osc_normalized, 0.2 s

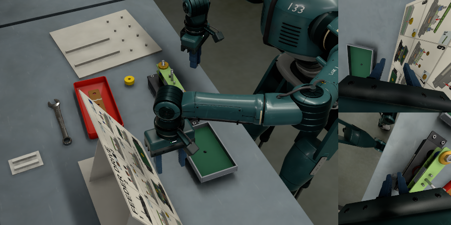R 303 -155 114, 0 0 -100, 80 59 0, 16. L 578 223 157, 0 -1 -100, 100 -8 0, 50. Base. Camera 933 973 1128, -31 -65 -69, -90 44 -2

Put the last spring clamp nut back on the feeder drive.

[0.107, -0.064, 0.132, -0.001, -0.008, 0.616, 1.00, 0.000, 0.000, 0.000, 0.000, 0.000, 0.000, 0.10, 0.000, 0.000, 0.000]
